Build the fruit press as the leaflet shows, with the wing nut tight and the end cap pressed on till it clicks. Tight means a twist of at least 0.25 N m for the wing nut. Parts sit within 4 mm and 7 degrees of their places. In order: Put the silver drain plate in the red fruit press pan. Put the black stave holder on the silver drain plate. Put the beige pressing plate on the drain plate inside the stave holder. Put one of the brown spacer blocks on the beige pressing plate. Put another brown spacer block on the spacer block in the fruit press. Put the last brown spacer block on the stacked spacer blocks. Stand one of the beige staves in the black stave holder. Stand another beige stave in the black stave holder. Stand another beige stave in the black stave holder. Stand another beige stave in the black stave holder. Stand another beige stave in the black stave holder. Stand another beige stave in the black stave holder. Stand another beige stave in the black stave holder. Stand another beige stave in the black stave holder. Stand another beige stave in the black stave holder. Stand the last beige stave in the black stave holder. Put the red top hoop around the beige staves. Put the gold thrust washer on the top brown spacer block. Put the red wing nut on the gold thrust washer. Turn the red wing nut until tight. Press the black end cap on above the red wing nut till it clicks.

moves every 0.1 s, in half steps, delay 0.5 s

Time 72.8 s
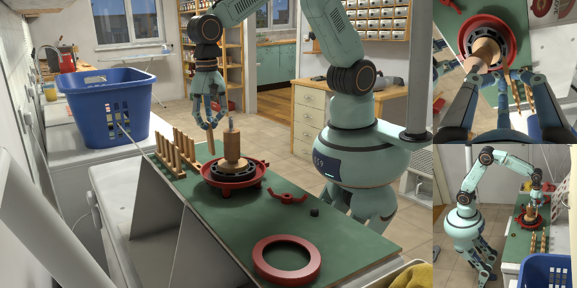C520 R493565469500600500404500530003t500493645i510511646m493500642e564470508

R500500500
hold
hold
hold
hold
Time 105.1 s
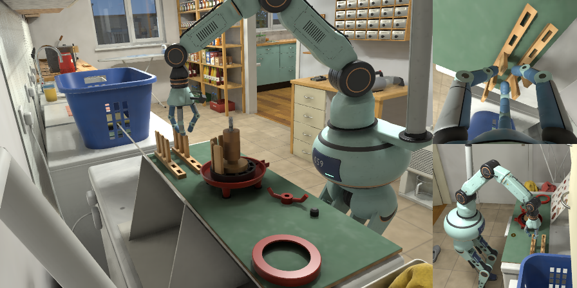C520 R467585524500600500411500454028t500478646i519511646m481511646e544482526

hold
hold
Rt500504500i496498500m503498500
hold
Rt500504500i496498500m504498500
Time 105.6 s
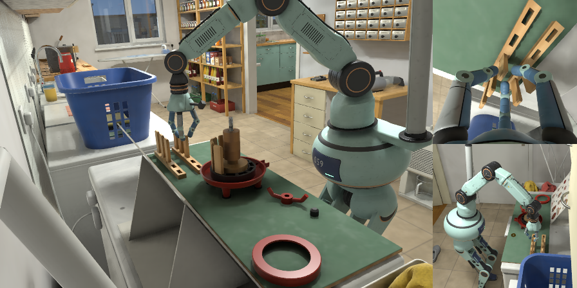C520 R466590524500600500411500455028t500478646i519511646m481511646e542485526

Rt500504500i496498500m504498500
Rt500504500i496498500m504498500
Rt500504500i496497500m504498500
R500496500t500501500i499499500m500499500
R502470499t500509496i489493494m510493494
R507438495500496500500t500518490i479487485m520487486
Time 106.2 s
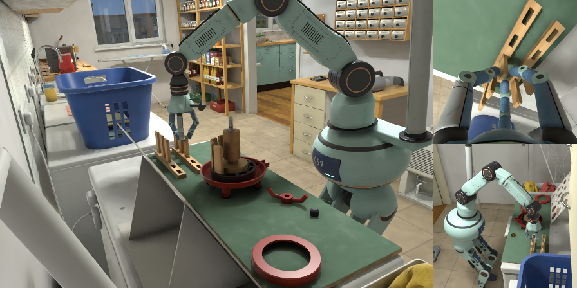C520 R466591524500600500411500455020t500482646i516509646m484510646e542485526

R524414480500478500500t500524485i473483478m526483479
R545408461500460500500t500524485i481484484m519485485
R574428441500446500500t500524485i479484482m521485483
R594458427499438498500t500523486
R601470417499434498500
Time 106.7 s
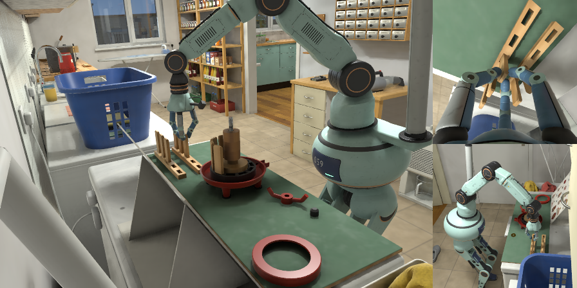C520 R466588524500600500411500455013t500485647i511507646m488508646e543484526

R597474413499434498500
R602476409499434498500
R602482415501442497500
R574512437499464498500
R542544458499482498500
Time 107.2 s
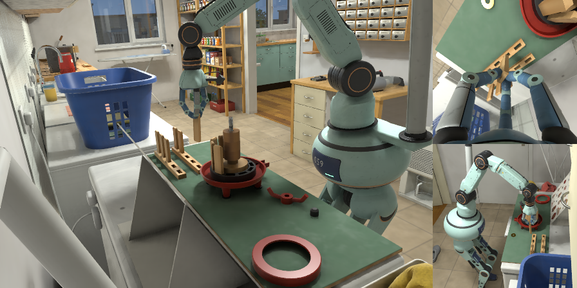C520 R482569512499600500435500424004t500486646i505507643m494506643e560469522

R515554477
R502544488
R500524496
hold
hold
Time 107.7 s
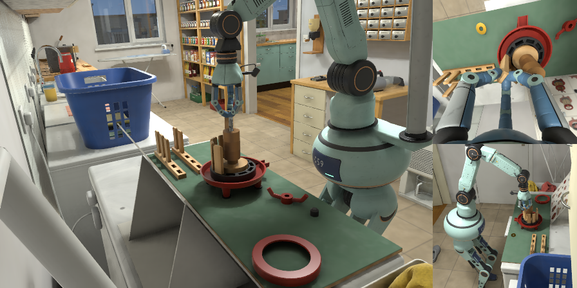C520 R507565490499600500481500402004t500486646i505507643m494506643e578461518

R500500500
hold
hold
hold
R499502498502498499500
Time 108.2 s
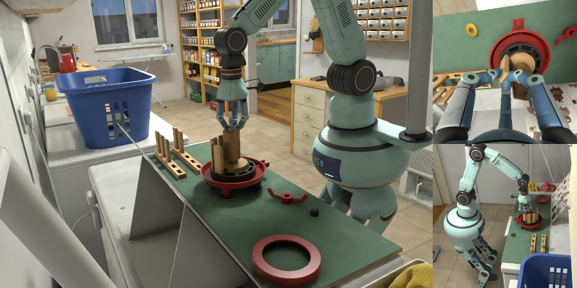C520 R509574487500600500484500401004t500486646i505507643m494506643e575463516

R497504497506494500500
R496508495508494499500
R497510497
R497510499
R500510500
R502512499
R500512500
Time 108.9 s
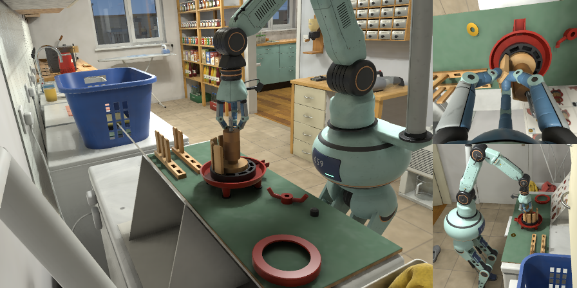C520 R509575486500600503487503401004t500486646i505507643m494506643e574463515

R500510500
R500510500
R500510500
hold
R498502501
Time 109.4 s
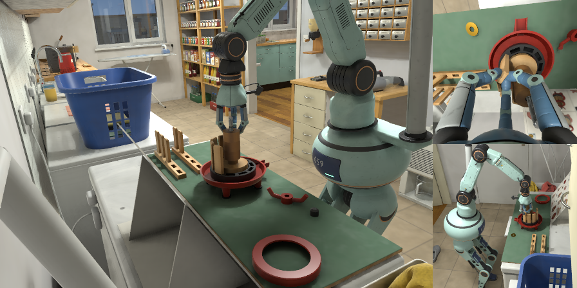C520 R508578486501600504487504401004t500486646i505507643m494506643e572465514

hold
R500500500
hold
hold
Rt500516492i486489489m514490490
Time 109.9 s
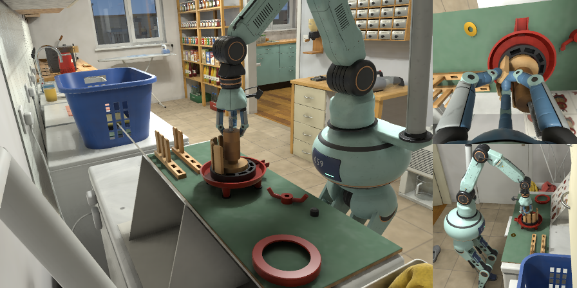C520 R508580486501600504487504401004t500486646i505507643m494506643e571465513

Rt500504498i496497498m504497498
Rt500498500i501501500m499501500
Rt500497500i503502500m497502500
Rt500494499i507503500m494503500
Rt500494500i509503502m492503502
Ri509502502m492502502
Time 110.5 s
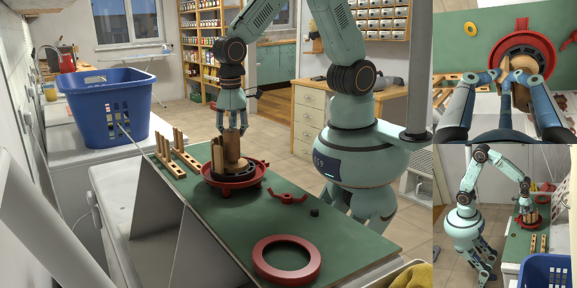C520 R508580486501600504487504401004t500486646i505507643m494506643e571465513

Rt500498501i507501502m494501502
R500492500m496501501
R498466501i503501501m497501501
R486450508500506500500
R451458528497520499500
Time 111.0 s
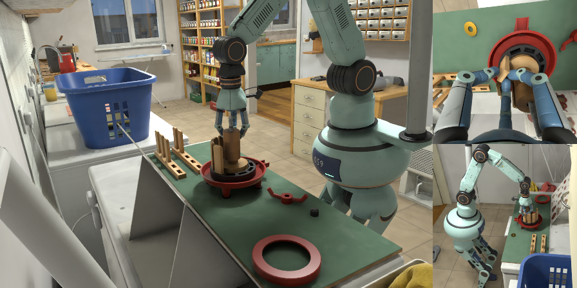C520 R508580486501600504487504401017t500480646i511509644m488509644e571465513

R414478544497536499500
R395506556498550501500
R388524559499560503500
R389526556499562503500
R389524556499562503500
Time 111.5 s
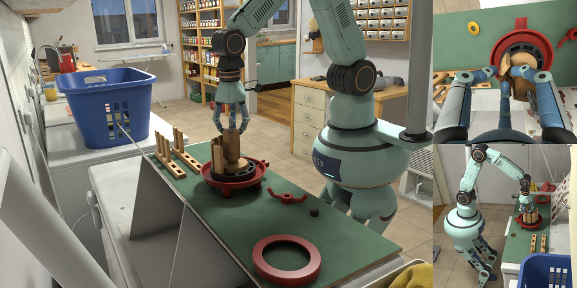C520 R508575486501600504487504401027t500478647i518511646m482511646e573464515

R390524558500562504500
R395522556500556504500
R408520549500542504500
R425520540499528503500
R456526524499514503500
